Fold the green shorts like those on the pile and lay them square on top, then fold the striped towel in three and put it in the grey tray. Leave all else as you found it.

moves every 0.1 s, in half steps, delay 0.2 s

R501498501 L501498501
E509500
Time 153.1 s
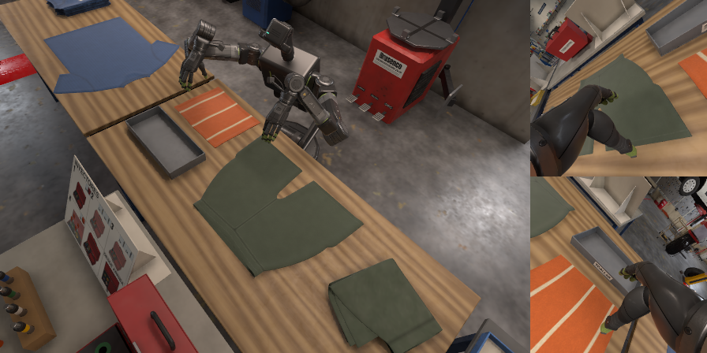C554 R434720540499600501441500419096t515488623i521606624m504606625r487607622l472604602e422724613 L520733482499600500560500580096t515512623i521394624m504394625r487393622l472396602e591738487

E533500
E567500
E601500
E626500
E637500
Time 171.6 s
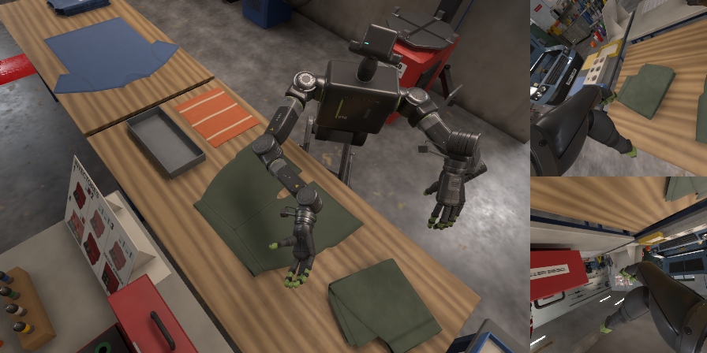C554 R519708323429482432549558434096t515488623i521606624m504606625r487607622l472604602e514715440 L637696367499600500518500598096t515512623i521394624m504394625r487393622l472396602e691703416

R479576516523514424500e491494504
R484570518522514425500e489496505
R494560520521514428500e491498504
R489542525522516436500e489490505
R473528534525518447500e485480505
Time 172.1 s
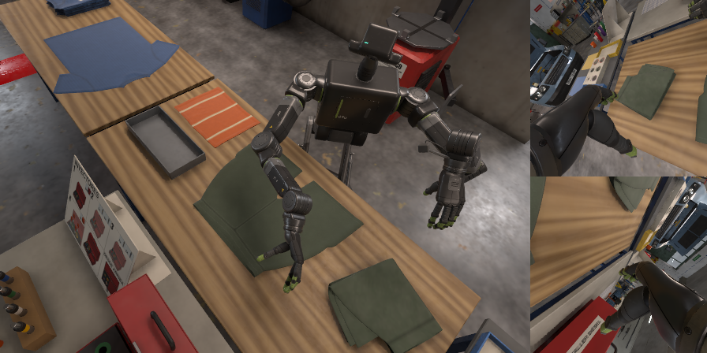C554 R516730326431545443572527436096t515488623i521606624m504606625r487607622l472604602e511714441 L637696367499600500518500598096t515512623i521394624m504394625r487393622l472396602e691703416

R460516539527520457500e481472506
R459508542527518462500e481470506
R468502541523516464500e483472505
R473494538521516464500e485474506
R479492536519514468500e487476506
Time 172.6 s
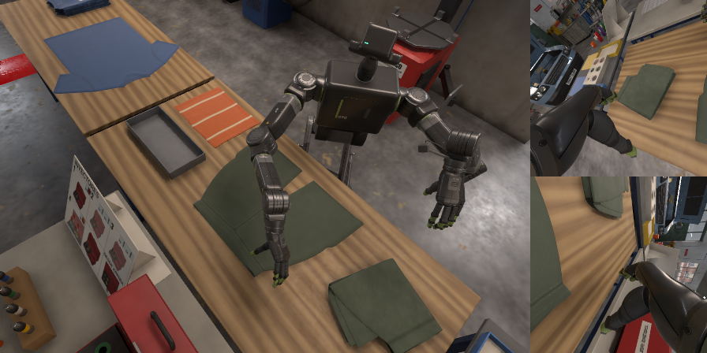C554 R510738336452581467569511428096t515488623i521606624m504606625r487607622l472604602e506708443 L637696367499600500518500598096t515512623i521394624m504394625r487393622l472396602e691703416

R482488534518512470500e489478505
R485486531514510472500e489480505
R488484527511508475500e491482504
R489484525511508480500e495484502
R494484520508506483500e496488502
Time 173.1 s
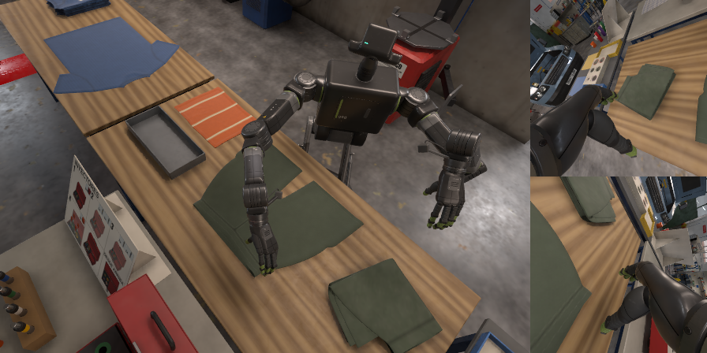C554 R506736345473595484562504422096t515488623i521606624m504606625r487607622l472604602e502703446 L637696367499600500518500598096t515512623i521394624m504394625r487393622l472396602e691703416

R496488517507504486500e497490503
R497490512504504489500
R498492510503502492500
R499494507502502495500
hold
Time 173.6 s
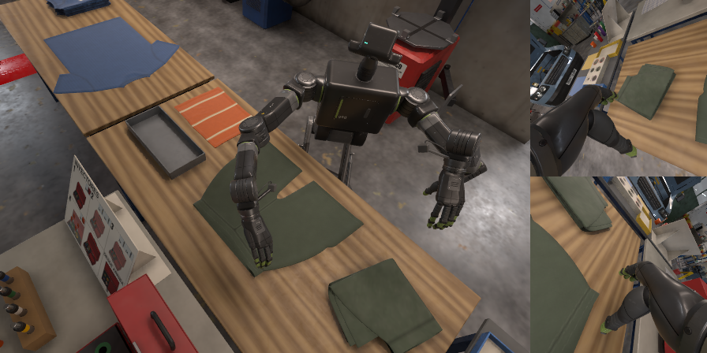C554 R505733349486599491559501419096t515488623i521606624m504606625r487607622l472604602e500700447 L637696367499600500518500598096t515512623i521394624m504394625r487393622l472396602e691703416

hold
R501496502
hold
R502498504t500501500i500499500m500499500r500499500 L496506506500508500500t500497501i500501500m500501500r500502500l500501501e508500503
R502504504 L488518512500524500500t500492502i500504501m500502500e527498512
R501508502t500503501i500498501r500498500l500499501 L480530515500536500500t500498501i500501501m500501500r500503500l500502501e538498516
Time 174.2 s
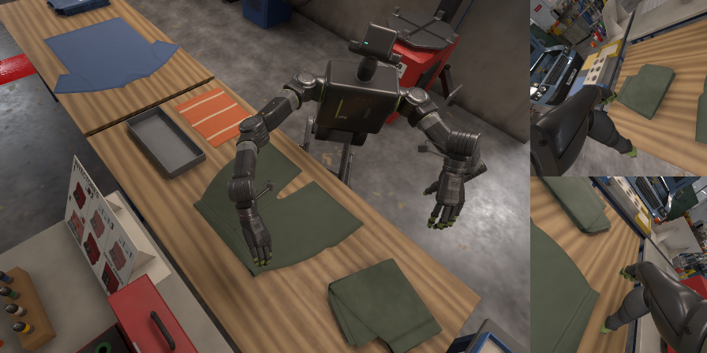C554 R504733349487599491559501419096t515488623i521605624m504606625r487607622l472604602e500700447 L636696367499600500519500598096t515512623i521395624m504394625r487393622l472396602e691703416

R503508501t500501500i500499500m500499500 L477534517500540500500t500490502i500506502m500505500e536500517
R503510501500498500500t500502501i500498501m500497500r500498500l500498501 L478538519500540500500t500501500i500502501m500502500r500502500l500499500e526514515
R501512502t500501500 L478536519499540503500t500498501m500501500r500502500l500501501
R502514504t500503501i500498501m500499500r500498500l500498501 L480536520501540502500t500491502i500504501m500501501r500503500l500503502
R502514504t500501500m500498500 L480534520500540500500t500500499i500501499m500503500r500503500l500502501
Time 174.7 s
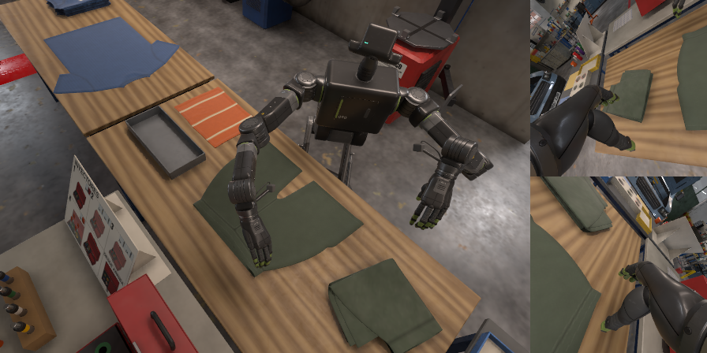C554 R505736349487599491559501420096t515491624i521603625m504603625r488604622l472602603e500702446 L630706371500600500551500586092t515506625i521400626m504398625r488397622l472397603e699705420

R501512502499500498500t500503501i500499500m500499500r500497500 L478532520500540500500t500500499m500505500r500504500l500503502
R501514502t500509502i500498501m500497501l500499501 L478534520500540500500i500499498
R501516502t500503500i500501500m500498500l500502499 L478534520501540502500t499500500i500499500m500501500r500503500l500502501
R501518502i500500499m500496500r500498500l500499500 L478534520501540502500t500488501i500507501m500503500
R500518500502498499500t500499499m500496500r500496500l500498501 L478534520500540500500t500499500i500504500m500502500r500502500l501500500
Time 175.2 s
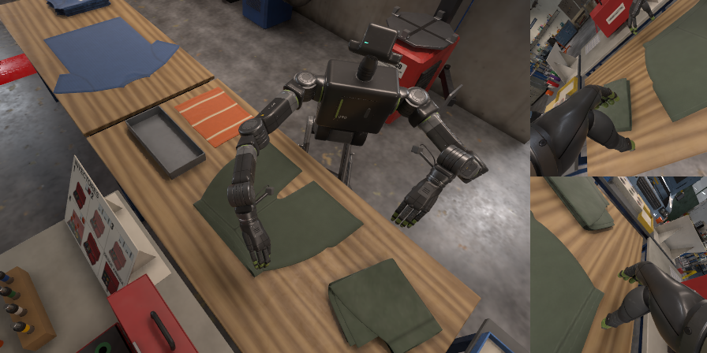C554 R505740349488599491559500420087t515498626i521600626m504601626r488601622l472601604e500704447 L625715376500600500578500562087t515503625i521402625m504402625r488402622l472402606e700712422

R501516502l500499500 L479534518500540500500t500497500i500503500r500502500l500502501
R503516501t500503500i500497499m500496500r500496500l500496502 L479534518500540500500t500487500i500507501m500505500r500504500l500503501
R501518502t500511501i500503499m500498500r500498500 L479534518500540500500t500500499i500501500m500504500
R501518502t500501500i500506498r500498500l500495503 L478534519500540500500t500494500i500505500m500503500r500504500l500503501
R501518502t500501500i500502499m500497500r500497500 L478536519500540500500t500506499i500497499m500502500r500502500
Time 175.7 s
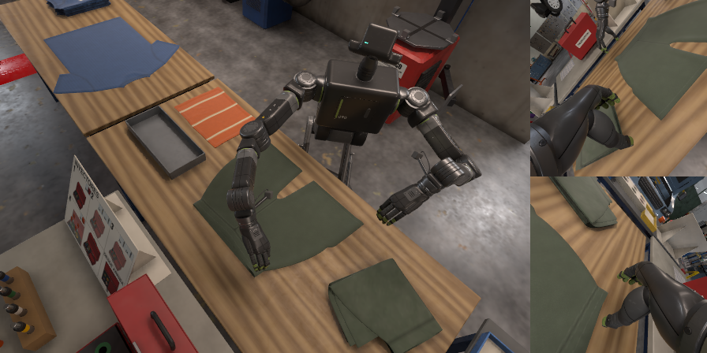C554 R505746349489599492560501420080t515500625i521595627m504595626r488596622l472598606e501706446 L619724380500600500595500530067t515491626i521410626m504407625r488406621l472405607e697718422

R503518501t499500499i500493499m500495500r500496500l501496502 L479534518500538500500i500498500m500501500r500503500l500503501
R503518501500498500500t500505500i500497501m500499500r500498500l501499501 L479534518501540502500t500493500i500502500m500503500
R501518502t500518500i500494501m500496500r500498500l500498501 L479536518501540502500t500500499i500501500r500502500l500503501
R501516502t500502500i500498500r500497500l500498501 L479534518500540500500t500499500i500503500m500504500r500503500
R501516502t500500499i500493499m500495500r500495500l500497501 L478534519500540500500t500501500i500503500m500505500r500504500l500503501
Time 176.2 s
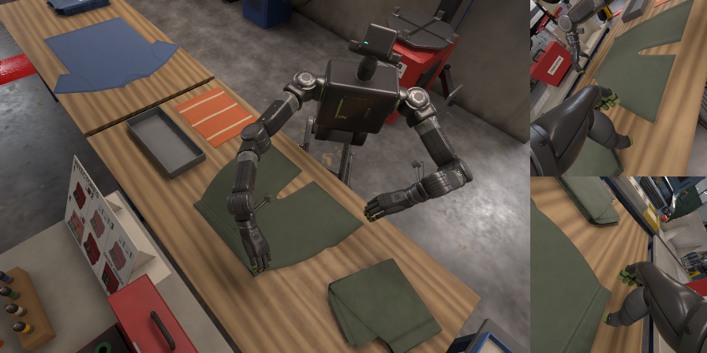C554 R505751348489599492561501421072t515507625i521595627m504592626r488592622l473593608e502709446 L613734385499600501600501494066t515491625i521411626m504410625r488410621l472409608e692723421

R501516502499500498500t500499499i500503499m500499499r500497500l500498501 L476534519500540500500t500499500m500504500
R501516502t501515499i500499501m500497500 L478534520500540500500t500497500m500504500r500504500l500503501
R501516502t500501500i500499500r500498500l500498500 L479532518500538500500i500503500
R503514503502498499500t500498500i500494499m500496500r500496500l500496500 L479532518500538500500t500497500m500503500r500503500l500504500
R503514503i500494499l500497500 L479534518500540500500i500503500
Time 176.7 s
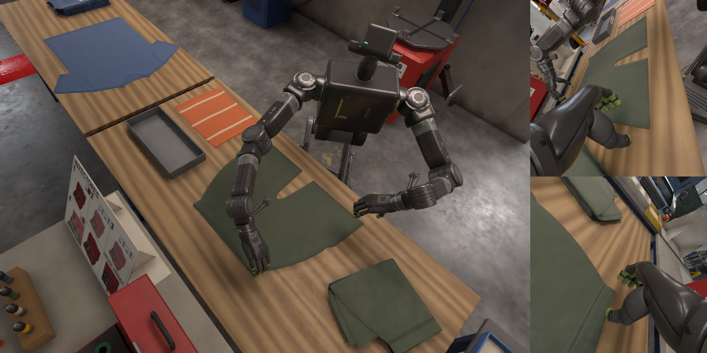C554 R504756348490599492561500421057t516517624i521590627m504587625r488588622l473589609e503711446 L607743389500600501591501459061t515491625i521414626m504416625r488415621l472413609e684726419

R503512503t500502500i500504500m500499500l499500499 L478534519500540500500t500496500i500503500m500503500r500503500l500503500
R502512504t500514499i500499501m500497500r500498500l499502499 L478536519500540500500i500504500
R501510502t500501500i500496500m500497500r500497500l499503498 L482536514500532500500t500496500i500501500
R501510502l499503498 L493540510t501486498i500507499m500505499
R503508501t500497500i500504499m500499500l499502498 L502540504t500498500i500502500m500501500
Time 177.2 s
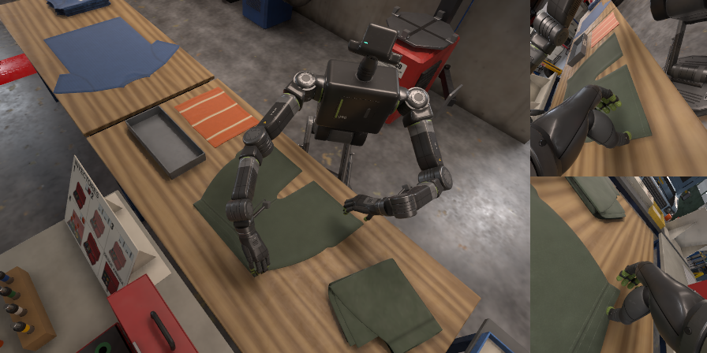C554 R504760348490599493562500421051t515519624i521586626m504583625r488583622l473582611e505712445 L601753393500600501572501431053t515487625i521419626m504419626r488419621l472417610e674729418

R503506501t500505500i500503500m500498500r500499500l499501498 L505542502498500501500t500503500i500501500
R503504501t500499500i500498500l500505498 L503530503
Rt500498500i500496500l500500499 L502514504
R502498504i500496500 L501500502i500499500
Rt500499500i500501500
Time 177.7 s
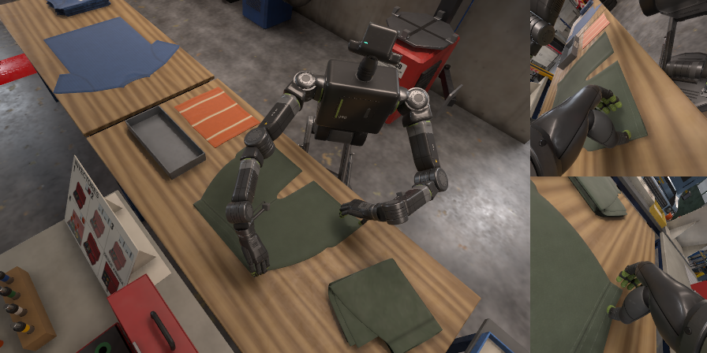C554 R505762348490599493562500421052t515515624i521584626m504580625r488581622l473586609e506713444 L601762394500600501571500429051t515486624i521421626m504420625r488419621l472417610e675733420

Rt500499500i500497500
L503498501
hold
R504494505 L503496503
L503496503
hold
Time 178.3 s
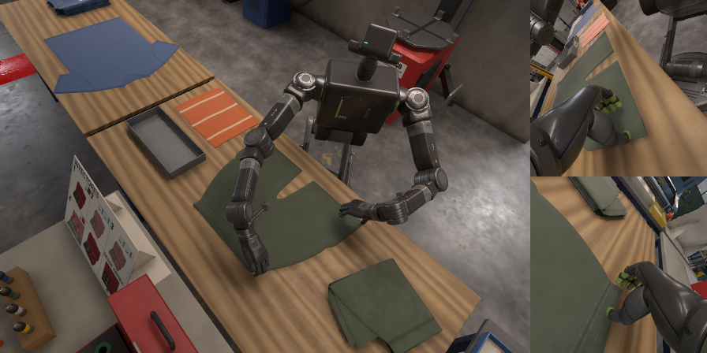C554 R505762348490599493561500421052t515513624i520581626m504580625r488581622l473583609e505713445 L601762394500600501571500429051t515486624i521420626m504420625r488419621l472417610e675733420

R502496504
hold
hold
R503506503502500499500 L501506502499500498500
R503516503 L501516502
R503522503504500500500 L501524502497500499500e503502501
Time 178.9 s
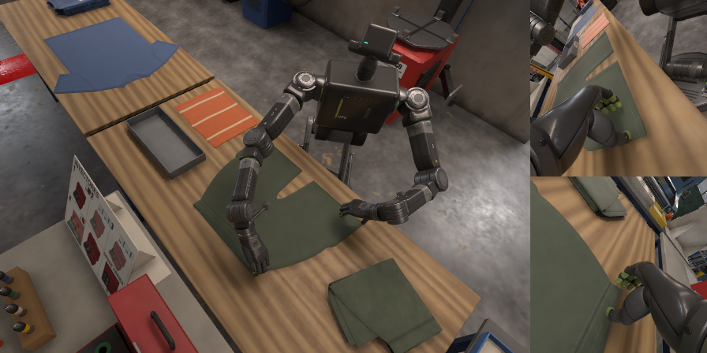C554 R505762348490599493561501421052t515513624i520581626m504580625r488581622l473583609e505713445 L602762394500600500571500429052t515486624i521420626m504420625r488419621l472417610e675733420

R503522501 L501526502497500497500
R503516501503500501500 L503518501
R502510504 L502510504
R502506504 L502506504
R502504504 L501506502
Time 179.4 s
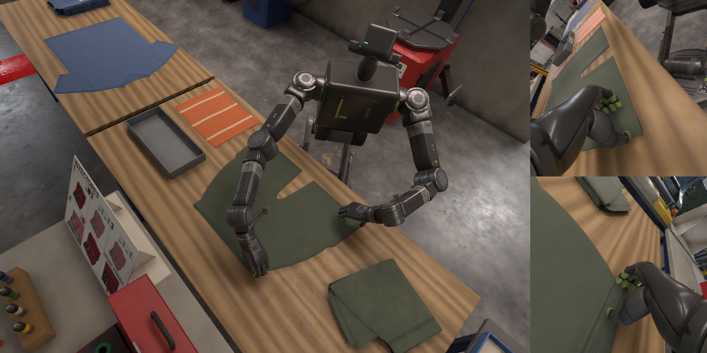C554 R505768348490599496561503421052t515513624i520581626m504580625r488581622l473583609e509714442 L602767394502600499571498429052t515486624i521420626m504420625r488419621l472417610e675734421

R502502504 L501504502
hold
Ri501500500
Lm499499500
Lm499498500
R503502501503500503500 L503504501497500497500
R503504501506500504500t500502500i500498500m500499500r500498500l500498500 L501506502496500495500t500498500i500501500m500501500r500502500
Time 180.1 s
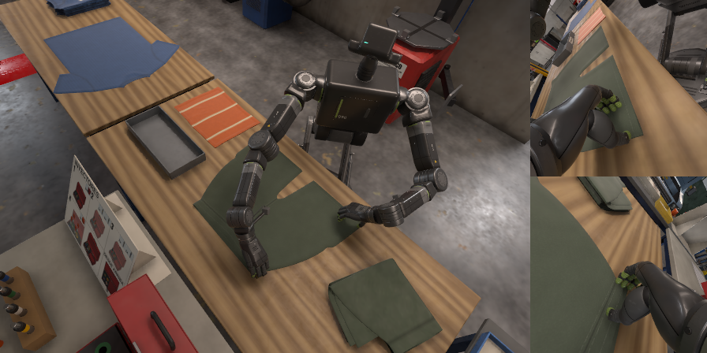C554 R505769348490599496561503421052t515513624i521581626m504580625r488581622l473583609e509714442 L601768394502600499571498429051t515486624i521420626m504421625r488419621l472417610e675734421

R503504503504500505500t500508500i500496500m500498500r500494500l500494500 L501508502496500495500t500493499i500504499r500507500l500506500
Rt501520497i500490499m500495499r500494500 Lt501483498i500509499m500504500l500507500
Rt502529494i500485498m500492499r500494500l500495500 Lt502476495i500513498m500506499r500506500l500507500
Rt502520495m500492499r500495500l500496500 Lt501483497m500506500r500504500l500505500
Rt500507499m500494500r500493500l500494500 Lt500492499m500506500r500505500l500505500
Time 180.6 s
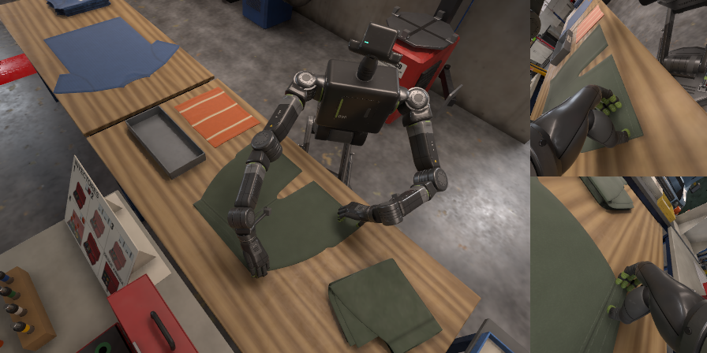C554 R505769348489599498561505421035t515526623i521575625m504576625r488576622l473577609e512713440 L601768394503600497571496429038t515476623i521424625m504423625r488425622l472423610e675734421

Rt499496502i500497500m500496500r500492500l500492500 Lt499503501i500505500r500506500l501506500
Rt499494503l500494500 Lt499505502i500503501
Rt499491503i500502501m500501501r499499500l500499500 Lt499507502i500500501m500500501r500501500l500501500
Rt499488502i500505501m500504501r499505500l500505500 Lt500510502i500497501m500498501r500496500l500496500
Rt499487502i500506501r500506500l500506500 L506506499t500511502i500495501r500495500l500495500
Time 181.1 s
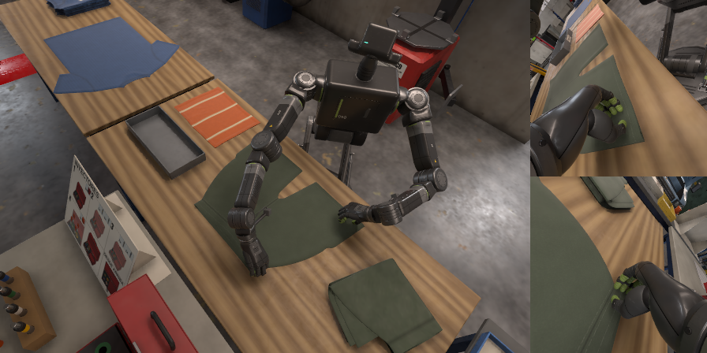C554 R505769348488599498561506421017t516535622i521566624m504568624r488567622l473569609e512713440 L601768394503600497571496429021t515467622i521432624m504430624r488432622l473430610e675734421

Rt500489501i500507501m500504501r500505500l500505500 Li501495501m500497501
Ri500507501m499503501 Li501495501
Rt500502500i500503501m500501500r500496500l500496500 Lt500498500i501498501m500499501r500504500l500503500
Rt501510499i500498500m500498500r500494500l500494500 Lt500490498i500502500m500501500r500506500l500506500
Rt501519496i500493499m500496499r500494500 Lt501483496i500506499m500503499
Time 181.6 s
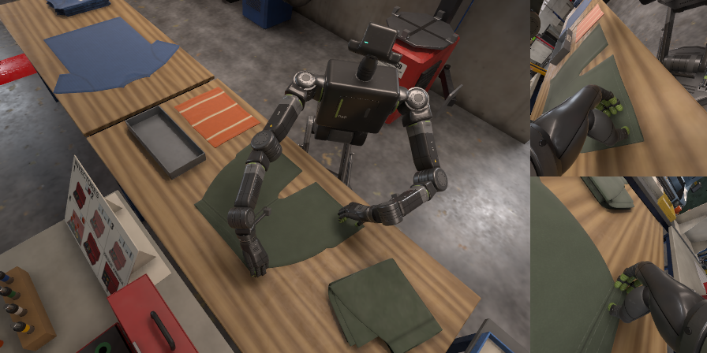C554 R505769348488599498561506421035t515521624i521570625m504572625r487573622l472575609e512713440 L601768394503600497571495429035t515479624i521430625m504428625r488427622l473425610e675734421

Rt502525493i500489498m500494499 Lt501480495i500508498m500505499
Rt503527489i500485496m500492497r500498500l500498500 Lt502478493i500512497m500507499
Rt502517493m500493498r500497500l500497500 Lt502479491i500514496m500508498r500502500l500502500
Rt501510496i500491497m500494499r500496500l500496500 Lt503480490i500515496m500508498r500503500l500503500
Rt500503500i500493499r500496500l500496500 Lt498520507i500492503m500497502r500501500l500501499
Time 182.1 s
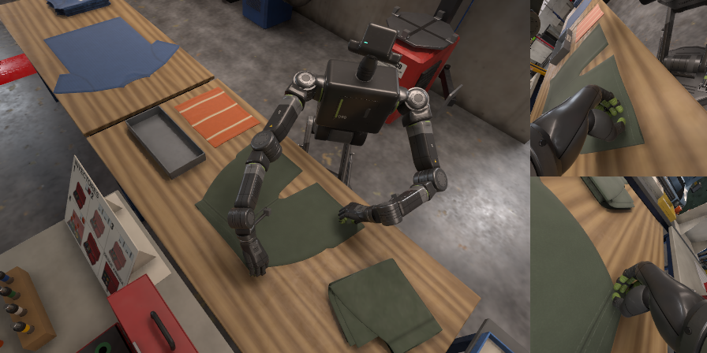C554 R505770348488599498561506421000t517550616i521559623m504564623r487566622l472568609e512713440 L601769394503600497571495429003t517454618i521438623m504434623r488433622l473431610e675734421

Rt498481508i500507503m500504503r500499500l500499500 Lt498518508i500494503m500496503r500502500l500502499
Rt498481508i500505503m500505503r500499500l500499500 L504502500499500498500t499507504i500500501m500499502r500504500l500503500
Rt498483506i500503502m500502502r500501500 Lt499508503i500498502m500501502r500502500l500502500
Ri500502502m500499501 Lt500497499i500499500m500500501r500503500l500503500
Rt500499501r500498500l500498500 Lt501489497i500504499m500502500r500502500l500503500
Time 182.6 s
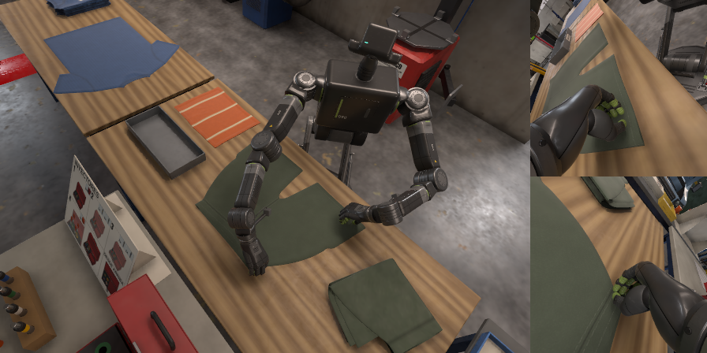C554 R505769348488599498561506421011t515536623i521561624m504564625r487563622l472565609e512713440 L601768394504600496571495430009t515462622i521439624m504436624r488437622l472435609e675734421

Rt500502500i500501500r500495500l500496500 Lt503475489i500510496m500505497r500503500
Rt501514496i500495498m500497498r500494500l500495500 Lt504469484i499515494m501508497
Rt503524491i500489496m500494497l500496500 Lt503479489i499513495l500501500
Lt503486493i499512496
Rt502512495m500497499 Lt500519507i501498502m500498503r500499500l500499500
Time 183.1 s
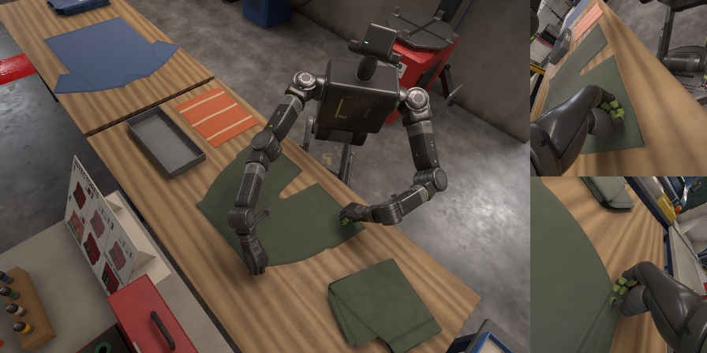C554 R505769348488599498561506421005t515540623i521558624m504561624r487558622l472560609e512713440 L601769394504600497571495429000t515448617i521442623m504442622r488441622l472439609e675734421

Rt501507497m500498500r500499500l500499500 Lt501510505i501498501m499497502r500502500l500502500
Rt503516492i499488495m500496499 Lt500514505i501496501m499496502r500501500l500501500
Rr500498500l500498500 Lt500506502i500501501m500501501r500502500l500502500
Rt504514493m500496499r500498500 L503504503i500500501
Rt503510495i498489496r500498500l501498500 Lt500501501i500501501m500503501r500502500l500502500
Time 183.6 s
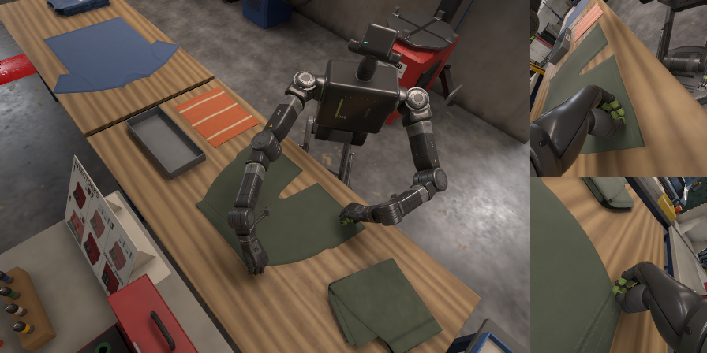C554 R505769348488599498561506421000t515551619i522556624m504556623r487556622l472558609e512713440 L601769394504600496571495430004t515460623i521441624m504441624r488442622l472440609e675734421

Rt501489506i499501502m500500503r500496500l501496500 Lt500497501i500502501m500504501r500505500l500505500
Rt501491506i499499502m500499502r500495500l500495500 Li500502501l500505500
Rt501493505i500498501m500498502r500494500l500495500 Lt500496500i500503501m500505500r500505500l501505500
Rt501500501i500495500m500495500r500495500l500495500 Lt500494500i500505500m500506500r500505500l501506500
Rt501504500i500494500m500495500 Lt500494500i500505500r500505500
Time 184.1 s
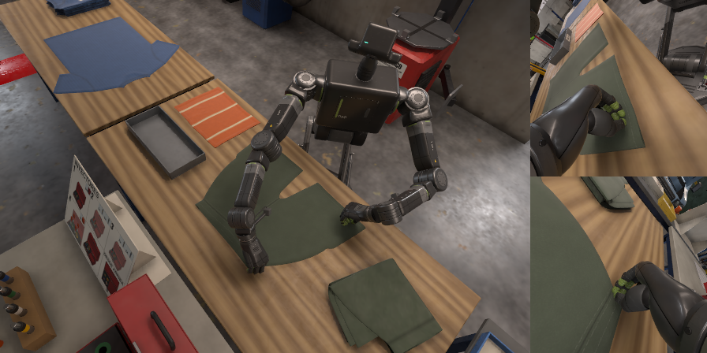C554 R505769348488599498561506421000t514544624i521555625m504555625r487551622l472553609e512713440 L601768394504600496571495429000t515460625i521445625m504445626r488447622l472445609e675734421

Rm500494500 Li500506499m500506500r500505500l500504500
Ri500494499m500494500 Lt500495499m500503499
Rt502515494i499490496m501495497 Lt502482494i500511496m500507497
Rt504533485i498480491m501490494 Lt504468486i498518493m501510495
Rt507544475i497475487m502487492 Lt506456475i497525488m501513493
